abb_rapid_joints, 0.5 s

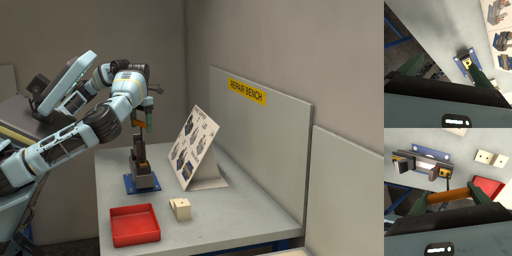R joints 143 -4 -75 64 -74 111 -143, 476 67 1142, 0 1 -100, 60 -80 -1, 89. L joints 165 70 -98 112 -62 115 -78, 382 373 1126, 1 0 -100, 82 -57 0, 110. Torso joints 364. Base. Camera 560 -1385 1546, 7 96 -28, 100 -8 -2
T_ROB_R: MoveAbsJ [143.0,-3.9,-74.6,64.4,-73.8,111.0,-142.5], vmax, fine, tool0;
T_ROB_R: g_MoveTo 89.3;
T_ROB_L: MoveAbsJ [164.6,69.8,-98.0,111.8,-62.1,114.8,-77.9], vmax, fine, tool0;
T_ROB_L: g_MoveTo 110.0;
Set_torso [363.8];
Set_base [0.0,0.0,0.0];

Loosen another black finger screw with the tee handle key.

T_ROB_R: MoveAbsJ [145.9,-2.9,-79.1,65.4,-69.3,107.7,-75.9], vmax, fine, tool0;
T_ROB_R: g_MoveTo 79.4;
